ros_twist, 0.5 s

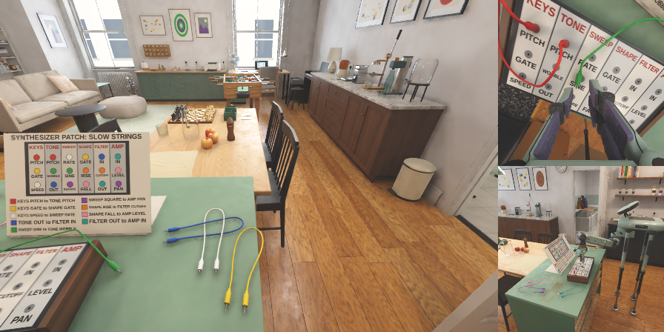R 475 581 133, -3 -2 -100, 53 -85 0, 24. Base. Head -1 31. Camera 246 -2 490, 86 -2 -51, -2 -100 0

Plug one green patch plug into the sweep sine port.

twist: {linear: {x: 0.026, y: 0.020, z: -0.055}, angular: {x: 0.00, y: 0.00, z: -0.40}}
gripper: {position: 0.024}
cmd_vel: {linear: {x: 0.000, y: 0.000}, angular: {z: 0.000}}
head: {pan: 0.00, tilt: 0.00}
